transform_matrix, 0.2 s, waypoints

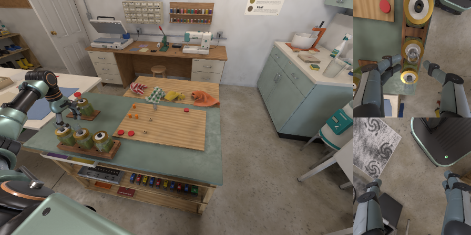R 51 -299 640, -18 -4 -98, 61 78 -15, 126, tips 0 -75 146, 12 74 147, -12 74 147. L 399 708 1084, 0 0 -100, -97 -25 0, 45, tips 0 32 145, 12 -30 146, -12 -30 146. Base. Camera 128 32 1588, 67 26 -69, 37 -93 0
right matrix: -0.773 0.609 -0.178 0.051 0.625 0.779 -0.044 -0.299 0.112 -0.145 -0.983 0.640; gripper: 0.126; thumb: 0.000 -0.075 0.146; index: 0.012 0.074 0.147; middle: -0.012 0.074 0.147
left matrix: 0.252 -0.968 0.000 0.399 -0.968 -0.252 0.001 0.708 -0.001 0.000 -1.000 1.084; gripper: 0.045; thumb: 0.000 0.032 0.145; index: 0.012 -0.030 0.146; middle: -0.012 -0.030 0.146
base: 0.000 0.000 0.000

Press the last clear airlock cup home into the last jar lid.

right matrix: -0.773 0.610 -0.176 0.051 0.624 0.780 -0.037 -0.300 0.115 -0.139 -0.984 0.640
left matrix: 0.309 -0.951 0.000 0.402 -0.951 -0.309 0.000 0.718 0.000 0.000 -1.000 1.089; thumb: 0.000 0.031 0.145; middle: -0.012 -0.031 0.146
